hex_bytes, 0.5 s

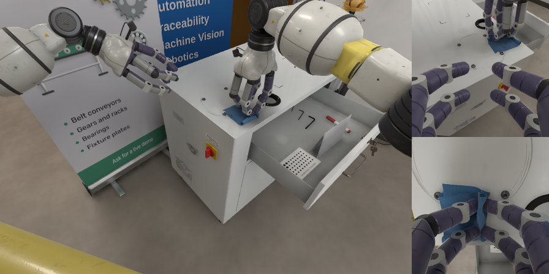R 168 526 690, -3 100 -2, 78 4 62, 1, tips 29 -12 235, 29 15 236, -29 12 235, -29 -13 235. L -142 421 727, 81 58 12, 15 0 -99, 40, tips 29 33 235, 29 -33 234, -29 -33 234, -29 33 235. Camera 1402, 0 71 70, 100 0 0

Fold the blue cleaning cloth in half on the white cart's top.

8037B46DD800800800FFF80086A7C68007747AE80076D7B18008917AF800800801800800800CCA800800800800800800800800800800800800
